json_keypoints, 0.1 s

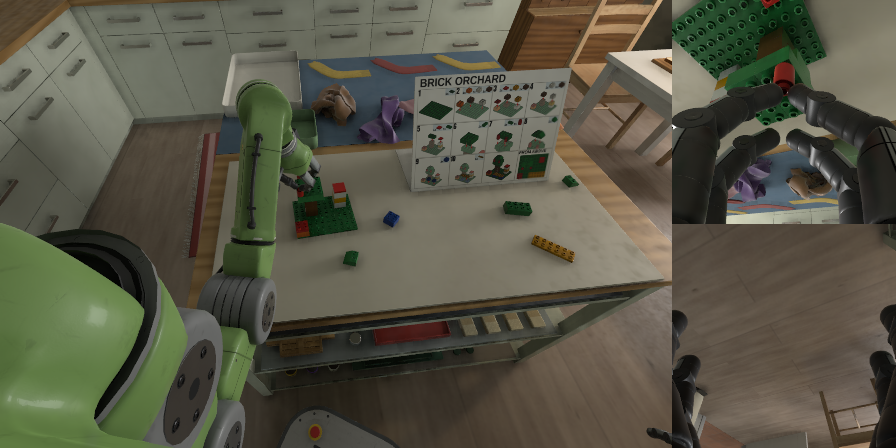R 306 -528 824, 3 -20 -98, 99 12 0, 126, tips 18 -74 147, 18 74 147, -18 74 147, -18 -74 147. L 547 314 1012, 37 3 -93, -8 100 0, 3, tips 18 10 147, 18 -9 146, -18 -10 147, -18 10 146. Base. Head 24 52. Camera 99 29 1513, 56 25 -79, 40 -92 0
{"right": {"points": [302.2, -503.5, 941.0, 233.2, -537.1, 823.3, 378.2, -519.1, 823.9], "thumb": [18.4, -73.9, 146.7], "index": [18.4, 73.7, 146.7], "middle": [-18.4, 73.7, 146.7], "ring": [-18.4, -73.7, 146.7]}, "left": {"points": [502.1, 310.9, 1123.4, 545.8, 325.3, 1012.0, 547.5, 302.7, 1012.1], "thumb": [18.3, 9.9, 146.9], "index": [18.4, -8.8, 146.0], "middle": [-18.4, -10.2, 146.6], "ring": [-18.4, 9.8, 146.2]}, "base": [0.0, 0.0, 0.000], "head": [0.411, 0.909]}

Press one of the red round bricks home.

{"right": {"points": [302.7, -503.0, 941.2, 233.7, -536.7, 823.5, 378.7, -518.7, 824.1], "index": [18.4, 73.6, 146.7], "middle": [-18.4, 73.6, 146.7], "ring": [-18.4, -73.6, 146.7]}, "left": {"points": [502.9, 311.1, 1121.0, 546.2, 327.6, 1009.5, 548.3, 300.9, 1009.5], "thumb": [18.3, 9.8, 146.1], "index": [18.4, -12.8, 148.0], "middle": [-18.4, -10.0, 146.1], "ring": [-18.4, 10.1, 146.3]}, "base": [-0.1, 0.1, 0.000], "head": [0.413, 0.909]}
